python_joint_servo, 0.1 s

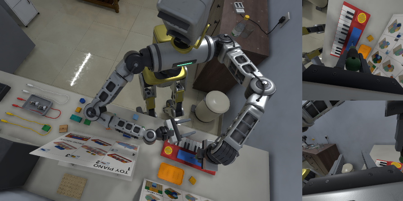R joints 40 52 -59 114 143 -37 96, 366 -19 216, 0 100 -6, 100 0 0, 54. L joints 103 1 -103 61 -72 86 122, 510 -25 220, 0 0 -100, 90 -44 0, 32. Torso joints 404. Base. Camera 478 -294 937, -37 16 -92, 27 96 6
right.servo_j([0.690, 0.915, -1.030, 1.996, 2.494, -0.645, 1.671])
right.gripper.move(0.054)
left.servo_j([1.805, 0.015, -1.795, 1.060, -1.259, 1.503, 2.127])
left.gripper.move(0.032)
torso.move(0.404)
base.move(0.000, 0.000, 0.000)

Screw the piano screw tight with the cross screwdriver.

right.servo_j([0.691, 0.914, -1.030, 1.994, 2.494, -0.646, 1.672])
left.servo_j([1.782, 0.017, -1.770, 1.057, -1.293, 1.513, 1.719])
left.gripper.move(0.023)
